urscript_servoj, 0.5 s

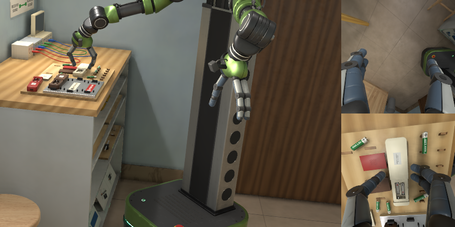R joints 27 -14 86 -29 -37 -153, 338 -419 847, -13 -16 -98, -76 64 0, 54, tips 0 -36 145, 12 34 147, -12 34 147. L joints 51 28 60 23 -115 33, 439 592 986, 10 7 -99, -16 -98 -9, 126, tips 0 75 145, 12 -74 147, -12 -74 147. Torso joints 840. Base. Camera 1400 1517 1413, -60 -73 -33, -79 61 10
servoj([0.4746, -0.2397, 1.4939, -0.5093, -0.6503, -2.6768]) # right
rq_move(147) # right
set_thumb([0.000, -0.036, 0.145]) # right
set_index([0.012, 0.034, 0.147]) # right
set_middle([-0.012, 0.034, 0.147]) # right
servoj([0.8851, 0.4815, 1.0463, 0.3939, -2.0121, 0.5714]) # left
rq_move(0) # left
set_thumb([0.000, 0.075, 0.145]) # left
set_index([0.012, -0.074, 0.147]) # left
set_middle([-0.012, -0.074, 0.147]) # left
set_torso([0.840])
set_base([0.000, 0.000, 0.0000])

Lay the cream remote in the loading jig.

servoj([0.4753, -0.2241, 1.4368, -0.5337, -0.6166, -2.6413]) # right
rq_move(146) # right
set_thumb([0.000, -0.037, 0.145]) # right
set_index([0.012, 0.035, 0.147]) # right
set_middle([-0.012, 0.035, 0.147]) # right
set_base([0.000, 0.000, 0.0004])
